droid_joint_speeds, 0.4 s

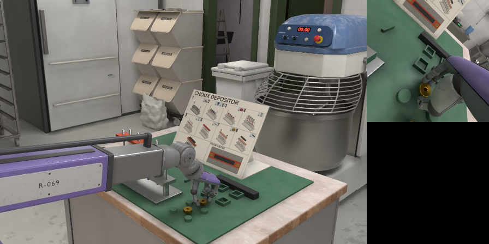R joints 1 82 142 1 -45 -1, 778 1 925, 0 1 -100, 100 -1 0, 29, tips 15 24 122, 24 67 123, 7 69 123, -8 29 65, -17 31 56. Torso joints 712. Base. Camera -36 -784 1550, 65 70 -30, 74 -68 0

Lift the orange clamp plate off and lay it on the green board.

[0.00, 0.00, 0.000, 0.00, 0.00, 0.00, 0.59, 0.000, 0.000, 0.000, 0.000, 0.011, 0.000, 0.000, 0.006, 0.000, -0.002, 0.004, 0.018, -0.003, 0.002, 0.025, 0.000, 0.000, 0.000, 0.000]
